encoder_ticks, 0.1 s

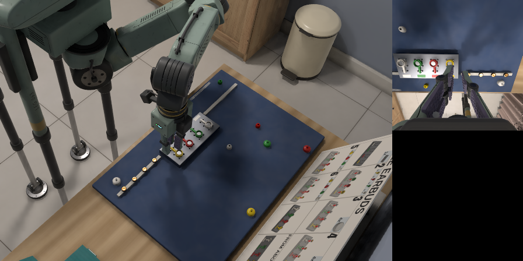R joints -58 116 61 117 -127 -101 -68, 570 -65 83, 0 0 -100, -2 -100 0, 17. Torso joints 604. Base. Camera 932 -541 1006, -30 49 -82, 78 62 8
1385,3369,2744,3380,606,904,1271,17,604,0,0,2048

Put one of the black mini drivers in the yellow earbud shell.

1418,3348,2733,3405,612,898,1215,17,604,0,0,2048
